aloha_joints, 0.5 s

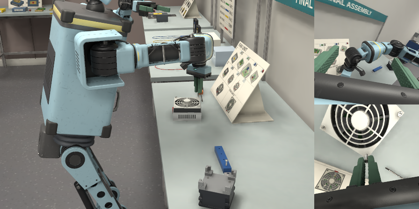R joints 104 -1 -103 66 -85 78 -140, 510 45 106, 0 0 -100, -43 90 0, 8. L joints 44 47 13 134 -79 64 2, 386 216 460, 49 -87 -7, -86 -49 14, 110. Torso joints 489. Base. Camera -220 -1513 756, 29 87 -39, 94 -33 -2
[0.764, 0.815, 0.230, 2.339, -1.381, 1.118, 0.044, 1.00, 1.807, -0.015, -1.802, 1.143, -1.486, 1.353, -2.435, 0.07, 0.489, 0.000, 0.000, 0.000]

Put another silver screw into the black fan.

[0.764, 0.815, 0.231, 2.340, -1.381, 1.118, 0.044, 1.00, 1.779, -0.021, -1.808, 1.128, -1.505, 1.338, -2.659, 0.00, 0.489, 0.000, 0.000, 0.000]
